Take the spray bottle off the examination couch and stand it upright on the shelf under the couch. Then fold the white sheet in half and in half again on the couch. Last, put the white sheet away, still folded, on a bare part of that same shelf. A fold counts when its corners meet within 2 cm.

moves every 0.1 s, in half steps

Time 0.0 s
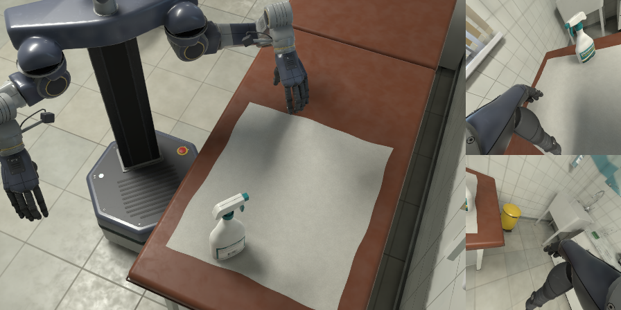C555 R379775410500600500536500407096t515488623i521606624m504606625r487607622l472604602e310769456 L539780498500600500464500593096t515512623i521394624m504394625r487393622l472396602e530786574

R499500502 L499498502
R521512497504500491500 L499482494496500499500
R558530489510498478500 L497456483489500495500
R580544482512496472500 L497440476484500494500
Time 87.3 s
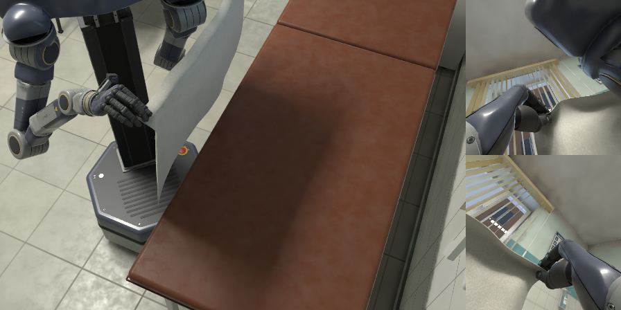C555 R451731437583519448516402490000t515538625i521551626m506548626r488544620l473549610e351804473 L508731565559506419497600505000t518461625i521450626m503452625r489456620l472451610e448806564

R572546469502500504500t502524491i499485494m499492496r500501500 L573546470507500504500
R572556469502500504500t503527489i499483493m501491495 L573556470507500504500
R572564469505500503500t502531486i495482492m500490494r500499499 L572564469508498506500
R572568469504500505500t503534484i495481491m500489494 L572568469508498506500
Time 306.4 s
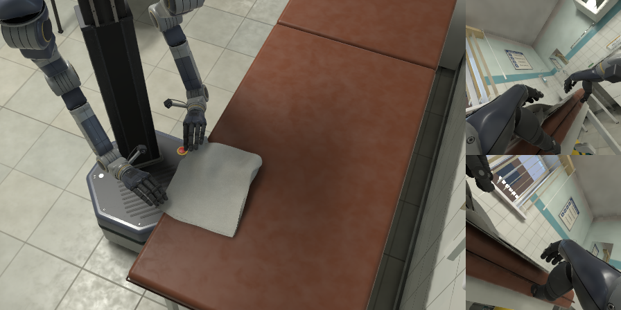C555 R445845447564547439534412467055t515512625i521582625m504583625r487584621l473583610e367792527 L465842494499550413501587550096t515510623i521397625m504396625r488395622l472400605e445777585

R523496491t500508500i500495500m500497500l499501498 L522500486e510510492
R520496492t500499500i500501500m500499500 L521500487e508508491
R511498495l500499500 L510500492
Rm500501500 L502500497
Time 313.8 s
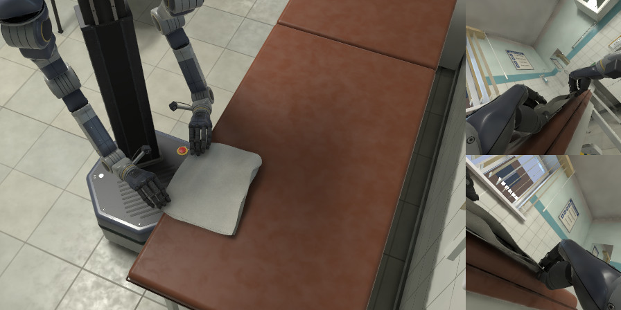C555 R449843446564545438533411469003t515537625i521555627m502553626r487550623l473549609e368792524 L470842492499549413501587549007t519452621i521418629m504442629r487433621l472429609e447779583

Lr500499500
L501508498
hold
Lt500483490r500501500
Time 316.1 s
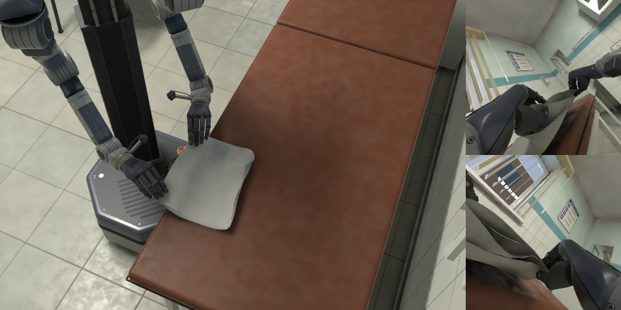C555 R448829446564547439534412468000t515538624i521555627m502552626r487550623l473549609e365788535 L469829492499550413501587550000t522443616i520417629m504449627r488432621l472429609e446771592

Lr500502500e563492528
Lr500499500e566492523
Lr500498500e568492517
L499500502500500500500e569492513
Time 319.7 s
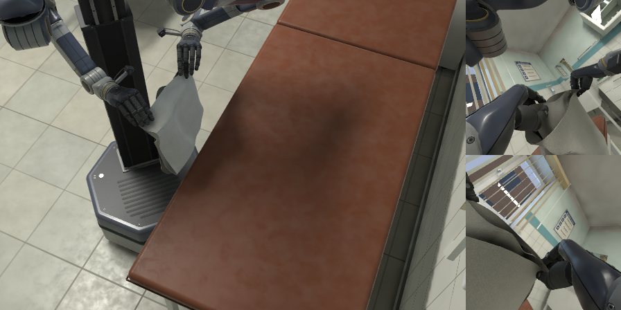C555 R439788483563547439534412468000t515538624i521555627m502552626r487550623l473549609e349752568 L462788528499547412501588547000t523442615i520416629m505451626r488434621l472429609e528747575

hold
hold
Lr500501500
hold
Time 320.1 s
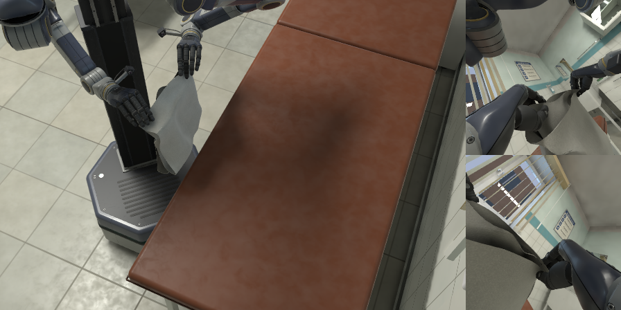C555 R439788483563547439534412468000t515538624i521555627m502552626r487550623l473549609e349752568 L463788528499547412501588547000t523442615i520416629m505451626r488433621l472429609e528747575

hold
Lr500499500
hold
hold
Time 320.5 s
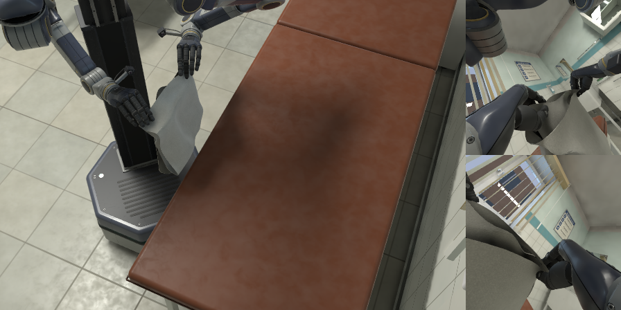C555 R439789483563547439534412468000t515538624i521555627m502552626r487550623l473549609e349752568 L463788528499547412501588547000t523442615i520416629m505451626r488433621l472429609e528747575

Lr500501500
hold
hold
Lr500499500
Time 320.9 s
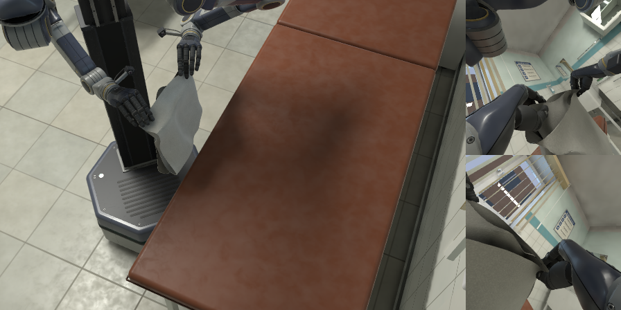C555 R439789483563547439534412468000t515538624i521555627m502552626r487550623l473549609e349752568 L463788528499547412501588547000t523442615i520416629m505451626r488433621l472429609e528747575

hold
hold
Lr500501500
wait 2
Lr500499500
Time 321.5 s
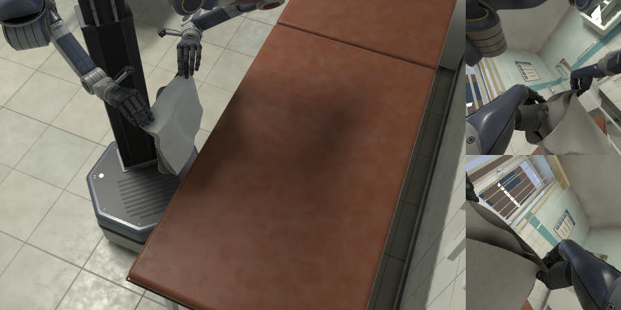C555 R439789483563547439534412468000t515538624i521555627m502552626r487550623l473549609e349752568 L463788528499547412501588547000t523442615i520416629m505451626r488434621l472429609e528747575

R489504502505502503500e490490501 L496502502
R474508509512504511500e478470504 L492510502
R469522513513504513500e472472503 L489524502r500501500
R476542510509504511500e488492499 L492542502
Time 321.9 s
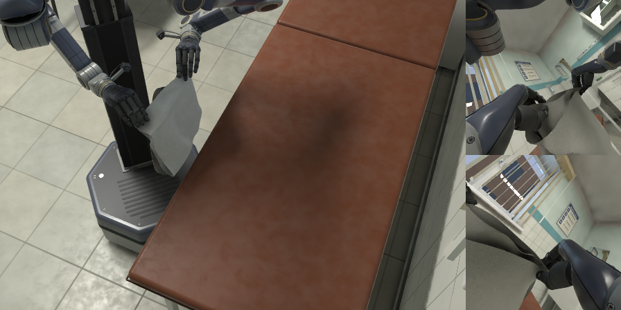C555 R435793485558556441540417461000t515538624i521555627m502552626r487550623l473549609e345747569 L461792528499547412501588547000t523442615i520416629m505451626r488433621l472429609e526749575

R487558505506504506500 L494558501
R496566499t504532485i498477490m502491495r501494497 L497566501r500499500e478538500
R499568497t502524490i499481492m502493496r501495498 L498568499e476540496
R499570497499500497500 L498568499e474538499
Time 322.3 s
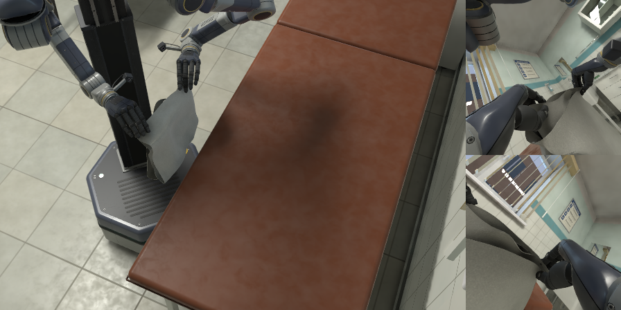C555 R434807486556557441540418459001t515538625i520555627m503552626r487550623l473549609e348753567 L461807528499546411501589546000t523442615i520416629m505451626r488433621l472429609e522758575

R499568497t503528488i498479492m501492496 L498566499r500501500e474536499
R499560497t503531486i500478491m501491496r501494497 L500560500e473530504
R499554497498500499500t504534484i499476490m501490495 L500556500e469520520
R500552500t503533484i497477490m501491495 L498552499r500499500e468518522
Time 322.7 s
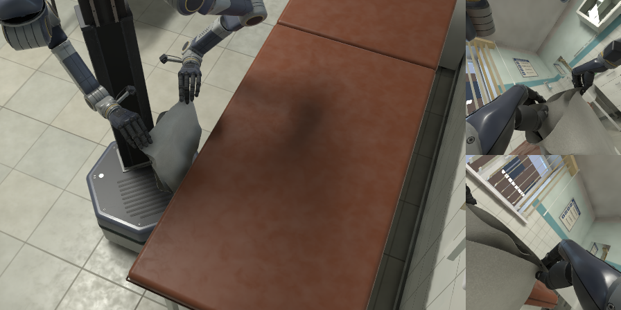C555 R434822485557556440539417460000t516537625i521554627m503551626r487549622l473549609e352764562 L461822528499546411501589546000t523442615i520416629m505451626r488434621l472429609e513766578

R500538500t502525490i499482493m501494497r501495498 L498536499
R498518499t501519494i499486495m501495498r501496498 L500516500
Lr500501500
hold
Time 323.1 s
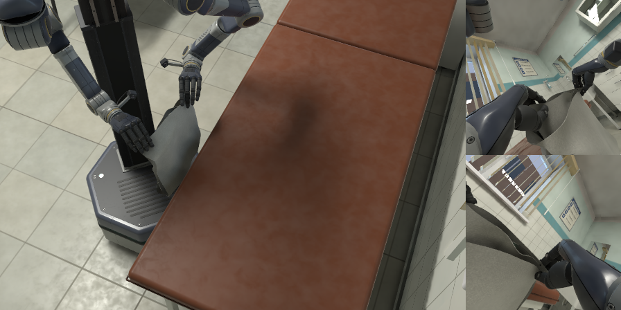C555 R434824485557556440539417460002t516536626i522553626m503551626r487549622l473549609e353765561 L461824528499547412501588547000t523442615i520416629m505451626r488434621l472429609e512767578

Rt500521493i497486495
Lr500499500
hold
hold
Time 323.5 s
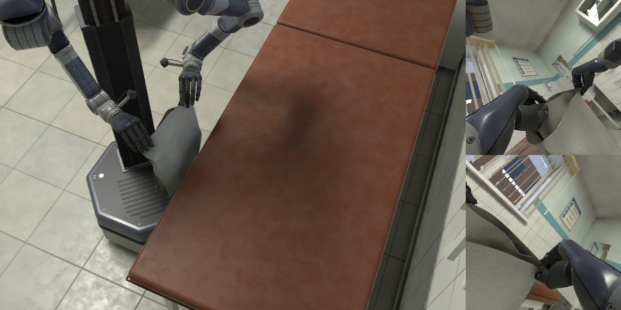C555 R434824485557556440540417460001t517536626i523553626m503551626r487549622l473549609e353765561 L461824528499547412501588547000t523442615i520416629m505451626r488433621l472429609e512767578

Lr500501500
Rm501495497
hold
Lr500499500
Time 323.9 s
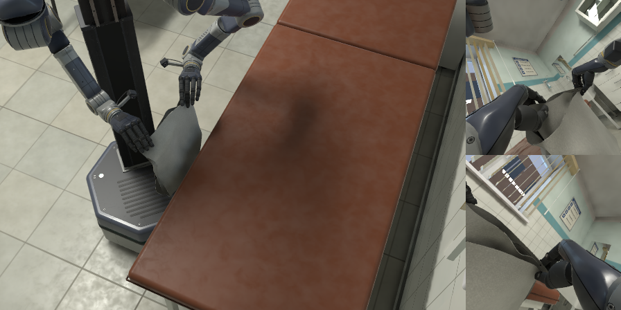C555 R434824485557556440540417460001t517536626i523553626m504551626r487549622l473549609e353765561 L461824528499547412501588547000t523442615i520416629m505451626r488434621l472429609e512767578

hold
hold
Lr500501500
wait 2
Lr500499500
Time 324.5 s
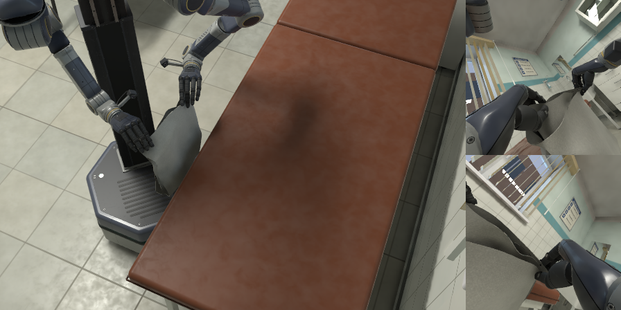C555 R434824485557556440540417460001t517536626i523553626m504551625r487549622l473549609e353765561 L461824528499547412501588547000t523442615i520416629m505451626r488434621l472429609e512767578

Le492492516
Le477480545
Lr500501500e465472563
Le455470566
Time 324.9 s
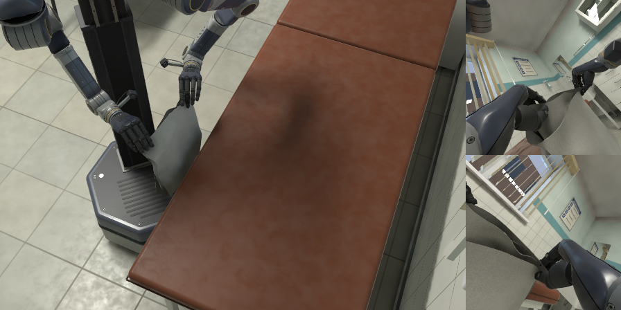C555 R434824485557556440539417460001t517536626i523553626m504551625r487549622l473549609e353765561 L461824528499547412501588547000t523442615i520416629m505451626r488433621l472429609e508763587

L497498501e449472562
Lr500499500e443474556
Le438476550
Le432478543
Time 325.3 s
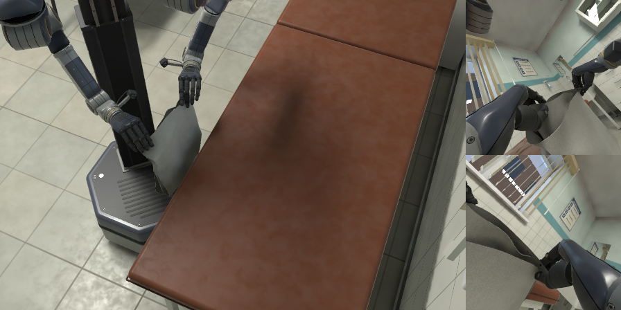C555 R434824485557556440540417460001t517536626i523553626m504551625r487549622l473549609e353765561 L461824528499547412501588547000t523442615i520416629m505451626r488433621l472429609e495757599

Lr500501500e429482537
Le427486530
Le426488525
L500500500r500499500e438492516
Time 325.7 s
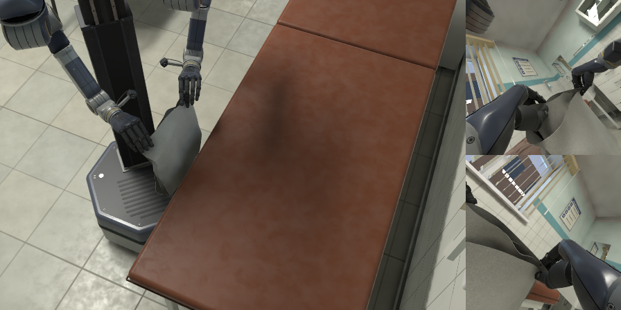C555 R434824485557556440539417460001t517536626i523553626m504551625r487549622l473549609e353765561 L461824528499547412501588547000t523442615i520416629m505451626r488434621l472429609e479753607

Le467496506
hold
Lr500501500
hold
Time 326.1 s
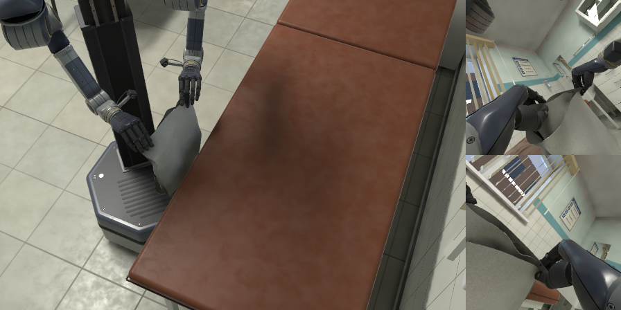C555 R434824485557556440540417460001t517536626i523553626m504551625r487549622l473549609e353765561 L461824528499547412501588547000t523442615i520416629m505451626r488434621l472429609e475753607

hold
Lr500499500
R501502498 L498502499
R501508498e498510499 L498508499e500510500
R498518499e497520501 L501518498r500501500e499518502
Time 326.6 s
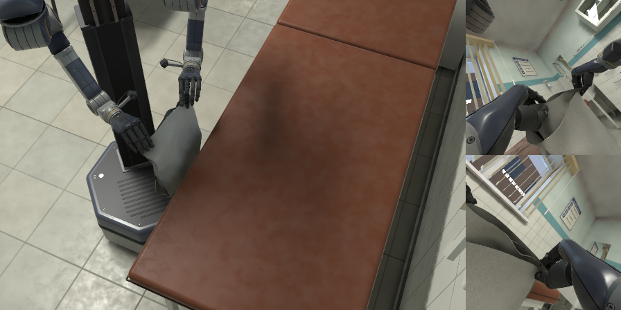C555 R434826485557556440539417460001t517536626i523553626m504551625r487549622l473549609e353766561 L461826528499547412501588547000t523442615i520416629m505451626r488433621l472429609e475754607

R498526499e499528502 L501526498e501526503
R498534499e499536502 L498534499e502534501
R498542499e500542500 L498542499r500499500e500542500
R500550500e502548497 L500550500e499548497
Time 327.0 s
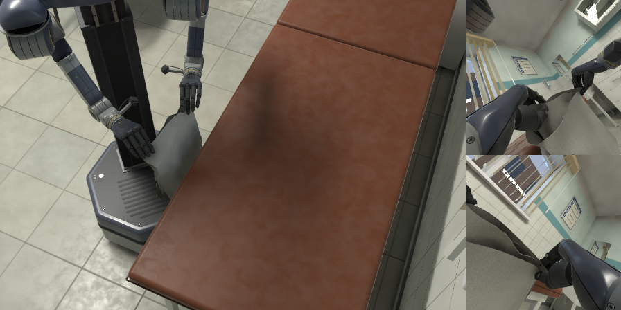C555 R434834485557556440539417460001t517536626i523553626m504551625r487549622l473549609e353773561 L461834528499547412501588547000t523442615i520416629m505451626r488433621l472429609e475762607

R501554498e503550495 L500552500e499552494
R499546497e502546497 L499546497r500501500e499546497
R499540497e500540500 L499540497e500540500
R498540499e500540500 L500540500e499538502
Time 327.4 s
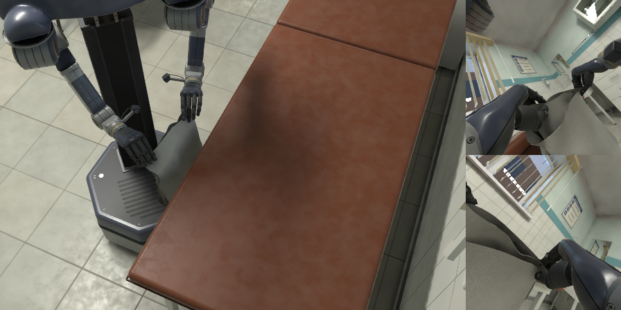C555 R434845485557556440539417460001t517536626i523553626m504551625r487549622l473549609e353784560 L461845528499547412501588547000t523442615i520416629m505451626r488434621l472429609e475772607

R498542499e500542500 L500540500r500499500e500540500
R500538500e500540500 L500538500e500538500
R501536498e500538500 L498536499e500536500
R498536499e500536500 L498536499r500501500e499536502
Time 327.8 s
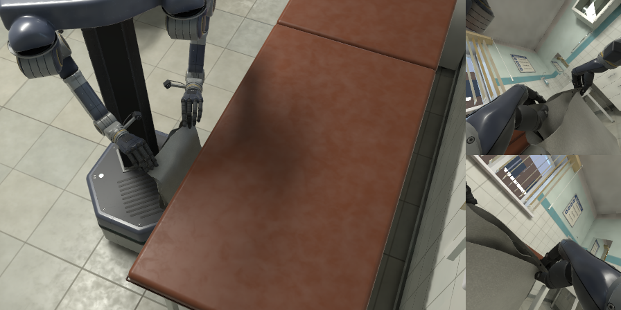C555 R434853485557556440539417460001t517536626i523553626m504551625r487549622l473549609e353792560 L461853528499547412501588547000t523442615i520416629m505451626r488433621l472429609e475781607

R498540499e500540500 L498540499e500540500
R500540500e500540500 L500540500e500540500
R501536498e500538500 L500536500r500499500e502538501
R499538497e500538500 L500538500e500538500
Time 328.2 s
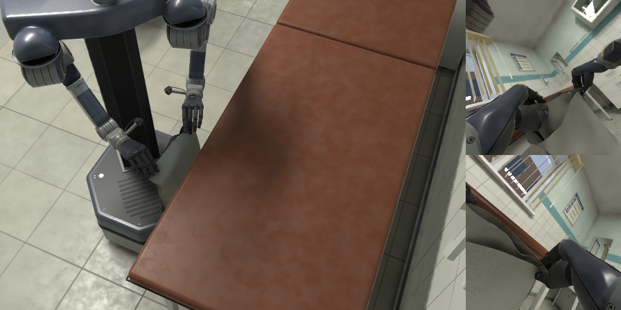C555 R434862485557556440539417460001t517536626i523553626m504551625r487549622l473549609e353801560 L461862528499547412501588547000t523442615i520416629m505451626r488433621l472429609e475790607

R498540499e500540500 L498540499e500538500
R498540499e500540500 L499540497r500501500e500540500
R498540499e500540500 L500540500e500540500
R500540500e500540500 L500540500e500540500
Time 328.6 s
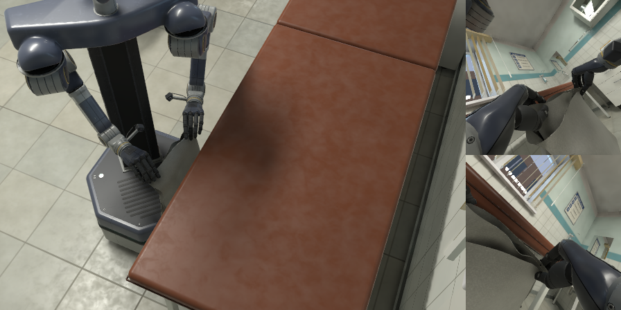C555 R434871485557556440539417460001t517536626i523553626m504551625r487549622l473549609e353810560 L461871528499547412501588547000t523442615i520416629m505451626r488434621l472429609e475799607

R500538500e500540500 L500538500r500499500e499538502
R499540497e500540500 L499538497e499538502
R499540497e500540500 L498538499e500538500
R500538500e500538500 L500536500r500501500e502538501
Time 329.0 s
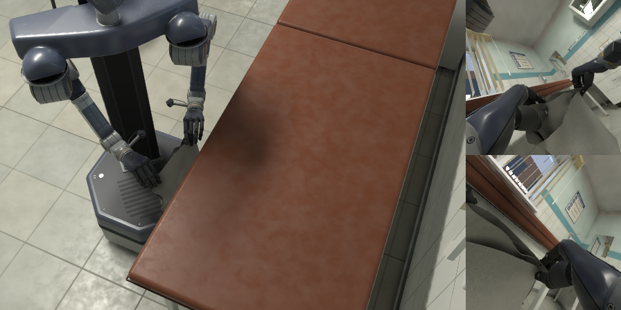C555 R434880485557556440539417460001t517536626i523553626m504551625r487549622l473549609e353819560 L461880528499547412501588547000t523442615i520416629m505451626r488433621l472429609e474807607

R500538500e500538500 L500538500e502538501
R498538499e500538500 L500538500e500538500
R498534499e499536502 L500534500r500499500e499534502
R500526500e497532505 L500526500e501528506
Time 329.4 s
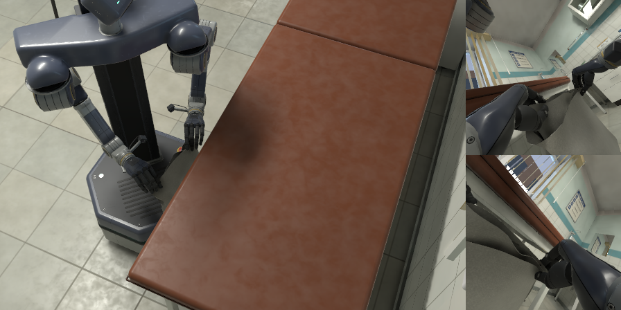C555 R434888485557556440539417460001t517536626i523553626m504551625r487549622l473549609e353827560 L461887528499547412501588547000t523442615i520416629m505451626r488433621l472429609e475816607

R501516498e498522503 L498516499e502518504
Re499510502 L498508499r500501500e502508501
R498502499 Le500502500
hold
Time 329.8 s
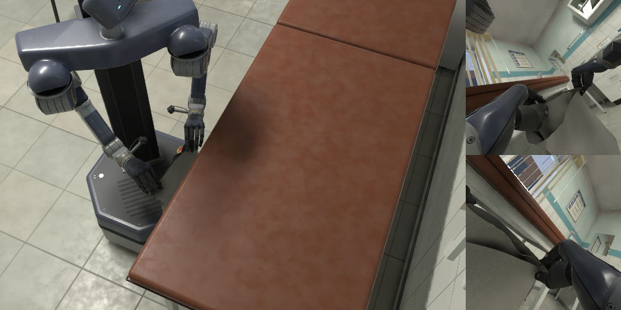C555 R434889485557556440540417460001t517536626i523553626m504551625r487549622l473549609e352830561 L461889528499547412501588547000t523442615i520416629m505451626r488434621l472429609e475818608

L501500498r500499500
hold
hold
Lr500501500
R500500500
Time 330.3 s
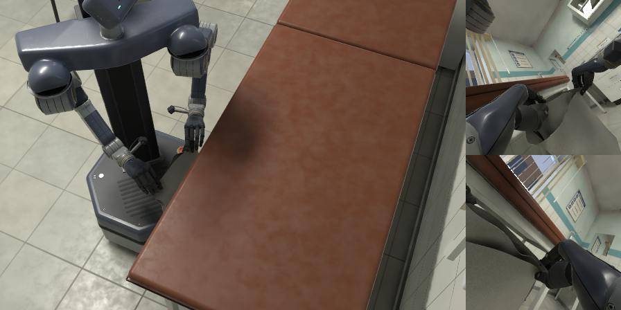C555 R434889485557556440540417460001t517536626i523553626m504551625r487549622l473549609e352830561 L461889528499547412501588547000t523442615i520416629m505451626r488433621l472429609e475818607

R508506496499500497500 L505504496
R523516487498498496500 L517514490497498501500r500499500
R538524475496498495500 L531524482493496500500
R549528470494498494500t500523491i497485494 L540528476492496502500
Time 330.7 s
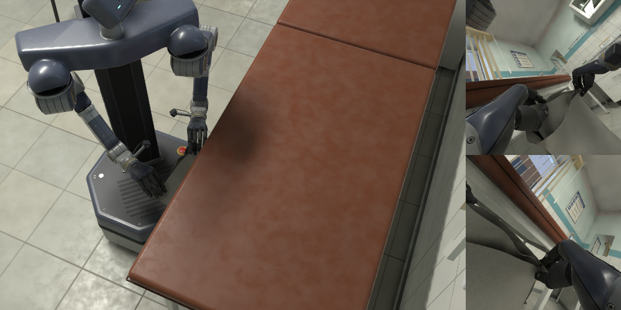C555 R439892483559553440538415462001t517536626i523553626m504551625r487549622l473549609e356835558 L465892526500544410500590544000t523442615i520416629m505451626r488433621l472429609e475822605

R556526468494498494500 L547524474493494500500r500501500
R558520467496496495500t501526490i496483493m501493497 L552520473494490498500
R560514465498494496500t501529488i495481492m501492496 L553514471496490499500
R561508466499494497500t501532486i495479491r501495498 L555508469497488501500r500499500
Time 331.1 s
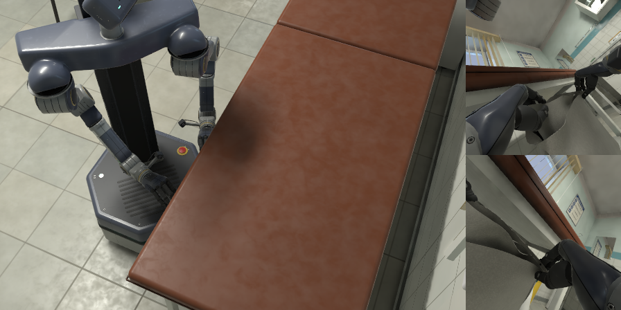C555 R452896475563549440535413466001t517536625i523553627m505551626r487549622l473549609e364845548 L476896520505540408498592540000t523442615i520416629m505451626r488434621l472429609e477830600

R561504466500494500500t502535484i496477490m500491495 L556504470496486499500
R561504466500494500500t503538481i496476489m500490495r501495497 L558504471496486499500
R561504466499496497500 L556504470498488499500r500501500
R561502466499496497500e542522456 L556504470498488499500
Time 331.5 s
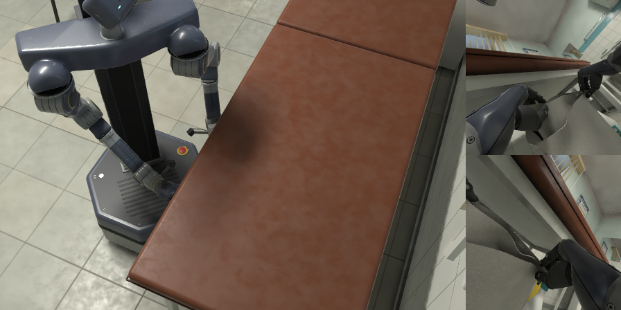C555 R466898468566548442536412468000t517536625i522553626m504550625r487548622l473549609e371852538 L489897513514538408494593537000t523442615i520416629m505452626r488433621l472429609e478834597

R557502469499494497500e540516459 L551502474496488499500
R548502475e533514462 L543502479496488499500r500499500
R539502478500496500500e528510469 L537502481498490499500
R535500480498496499500 L534502482498492499500
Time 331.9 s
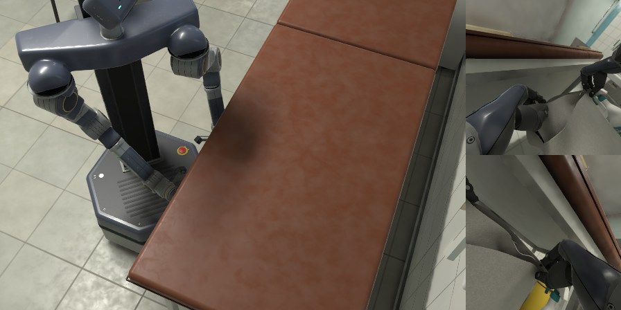C555 R477898462568547444537412470000t517536625i522553626m504550626r487548622l473549609e379855530 L499898507521535409492594534000t523442615i520416629m505452626r488433621l472429609e478837593

R527500485 L526502486498494499500r500501500
R514500490 L512500493500496500500
R504498498
Lr500499500
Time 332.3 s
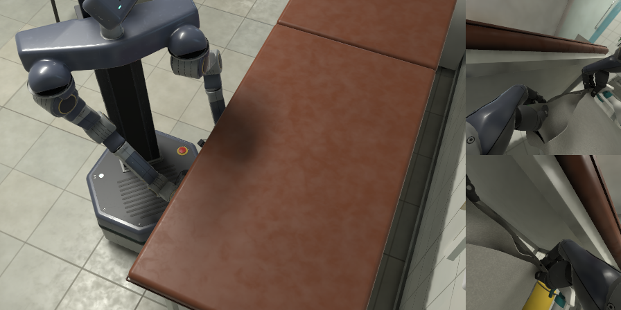C555 R481899460569547444536412471000t517536625i522553626m504550626r487548622l473549609e382855527 L503898505524535409491594534000t523442615i520417629m505452626r488434621l472429609e479839592

hold
hold
Lr500501500
Rt502535483i496478490m501491495r501496498
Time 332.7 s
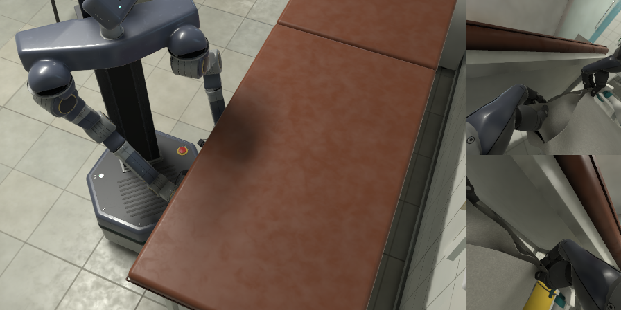C555 R481899460569547444536412471000t517536625i522553626m504550626r487548622l473549609e382855528 L503898506524535409491594534000t523442615i520417629m505452626r488433621l472429609e479839592

Rt503537482
Lr500499500
Rt501529488i496481492m501493496
Rt500521493i497486495m501495498r501497499
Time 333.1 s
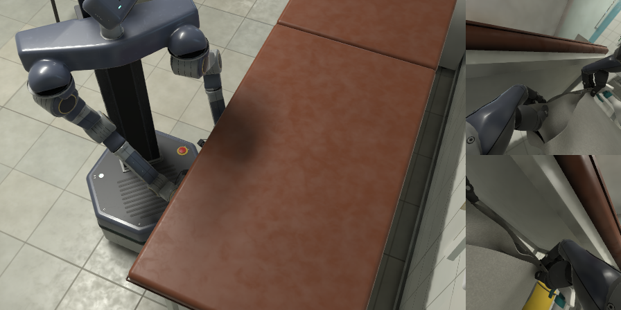C555 R481899460569547444536412471000t517536625i523553626m503551626r487548622l473549609e382855528 L503898506524535409491594534000t523442615i520417629m505452626r488433621l472429609e479839592

Lr500501500
hold
hold
Lr500499500
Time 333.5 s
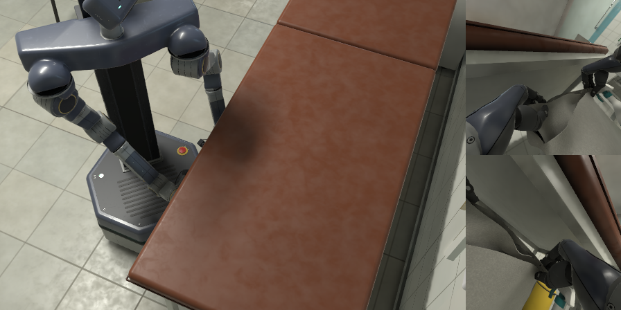C555 R481899460569547444536412471001t517536626i522553626m504551626r487549622l473549609e382855528 L503898506524535409491594534000t523442615i520417629m505452626r488433621l472429609e479839592

Lr500498501
hold
Lr500501500
Lr500500499
Lr500499500
Lr500499500
R498498499 Lr500502500
Re493508503 Le504502505
R498498499e488516507 L499498502r500501500e504504512
Re488522511 L499496502r500498500e500506517
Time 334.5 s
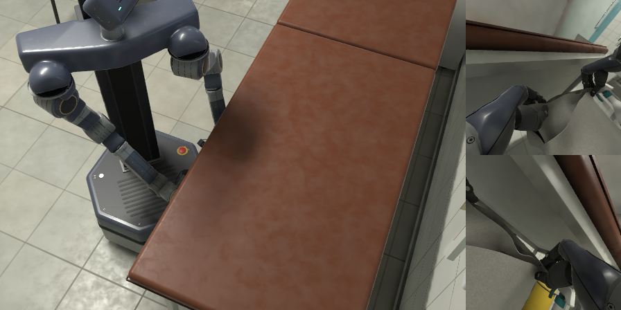C555 R481898460569547444536412471001t517536626i522553626m504551626r487549622l473549609e381858529 L503898506524535409491594534000t523442615i520417629m505452626r488434621l472429609e479839594

R498496499e488524514 Lr500497501e499508519
Re487528515 Lr500499500e498510521
Rt500523491i497485494e487532515 Lr500502500e497512522
Rt500522492e487534515 Lr500502499e497512522
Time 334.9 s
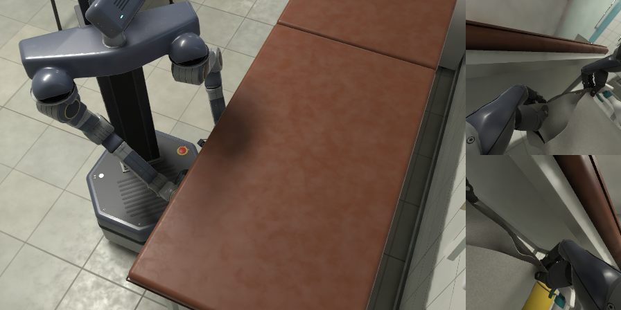C555 R481898460569547444536412470001t516536626i521553626m504551626r487549622l473549609e379863531 L503898506524535409491594534000t523442615i520417629m505452626r488432621l472429609e479841598

R498498499t501525491i498484494m501494497e489534517 Lr500501500e498512521
Rt501528489i500482493m501493496r501496498e490534515 Lr500498500e498512521
Rt502531487i500480492m501492496e491532513 Lr500499500e498512518
R498500499t502535484i500479491m500491495r501496498e495528511 L500498500e497512515
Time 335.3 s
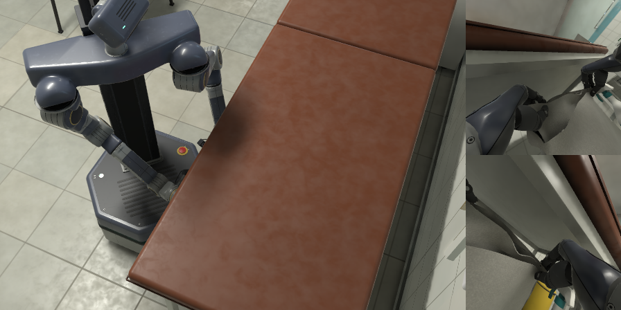C555 R481898460569547444536412470001t518535626i521552626m505551626r488548622l473549609e376871534 L503898506524535409491594534000t523442615i520417629m505452626r488432621l472429609e478844602

Rt500527489i498484493m500494496r500497498e496524509 Lr500502500e498510511
Rt499522492i498487495m500495497r500498499e496518507 L499500502e499508509
Lr500501500e499506504
Rt500522492 Lr500497501
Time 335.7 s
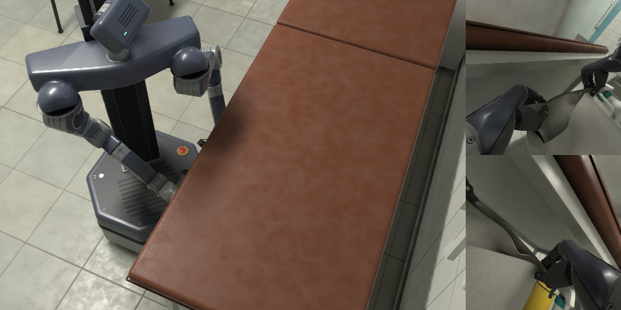C555 R481898460569547444536412471001t518536626i520553626m504551626r487548622l473549609e376875536 L503898506524535409491594534000t523442615i520417629m505452626r488434621l472429609e478845604

hold
Lr500498500
Rr501497499 Lr500501499
Lr500502499
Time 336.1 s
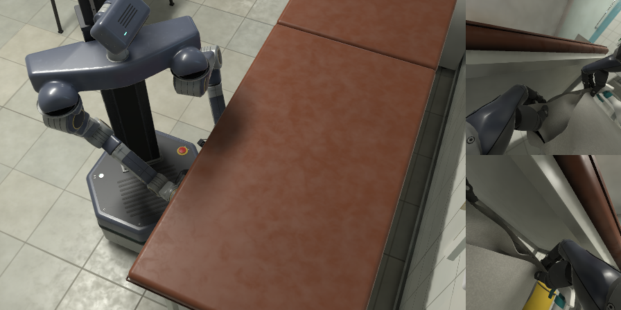C555 R481898460569547444536412471001t518536626i521553626m504551626r487548622l473549609e376875536 L503898506524535409491594534000t523442615i520417629m505452626r488432621l472429609e478845604

Lr500503499
Lr500502500
hold
Lr500498501
Re498508503 L500498500r500497501e499504504
Le498506506
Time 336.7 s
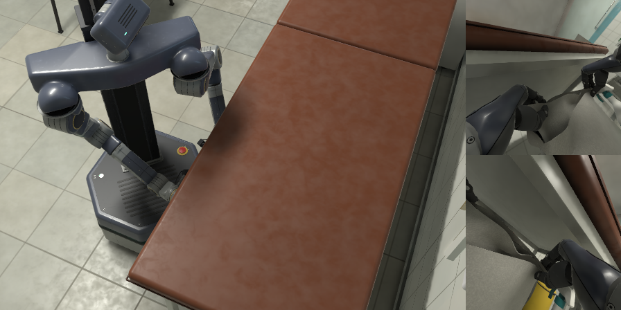C555 R481898460569547444536412471001t518536626i521553626m504551626r488548622l473549609e375875536 L503898506524535409491594534000t523442615i520417629m505452626r488433621l472429609e478846605

Lr500499500
L499498502r500501500
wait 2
Lr500499500
Lr500498500
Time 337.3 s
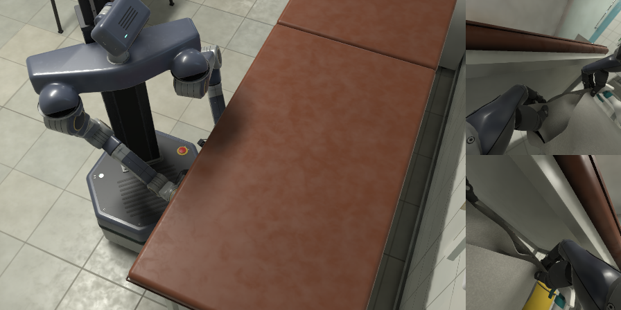C555 R481898460569547444536412471001t518536626i521553626m504551626r488548622l473549609e375877537 L503898506524535409491594534000t523442615i520417629m505452626r488432622l472429609e478846605

R504500498 L504500498
R521500490 L520500492496498499500r500501499
R538502482499498497500 L537500484494496498500r500503499
R547502476498496496500t499523491i499485494 L549502478494496498500r500504499
